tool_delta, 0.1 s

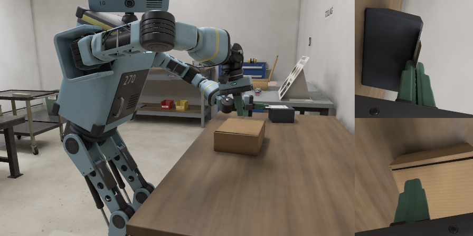R 224 222 1021, 19 98 -8, -90 21 37, 0. L 472 302 1527, 99 3 -12, 3 -100 0, 0. Base. Camera 378, 0 23 97, 100 1 0

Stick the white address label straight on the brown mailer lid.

R500500500500500500504 L500499498501500500499 B500500500
